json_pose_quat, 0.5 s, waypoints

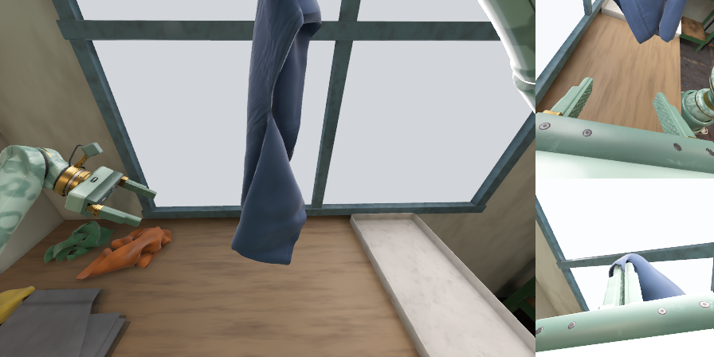R 529 -20 1524, 93 37 9, 37 -93 0, 3. L 523 299 1089, 10 -81 -57, -99 -12 0, 88. Base. Head 0 32. Camera 155 0 1398, 85 0 -53, 0 -100 0
{"right": {"position": [0.529, -0.020, 1.524], "rotation": [0.139, -0.664, -0.128, -0.724], "gripper": 0.003}, "left": {"position": [0.523, 0.299, 1.089], "rotation": [0.306, 0.664, -0.588, 0.345], "gripper": 0.088}, "base": [0.000, 0.000, 0.000], "head": [0.000, 0.558]}

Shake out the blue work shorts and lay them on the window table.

{"right": {"position": [0.523, -0.020, 1.534], "rotation": [0.191, -0.648, -0.170, -0.718], "gripper": 0.000}, "left": {"position": [0.516, 0.302, 1.091], "rotation": [0.319, 0.654, -0.585, 0.358], "gripper": 0.086}}
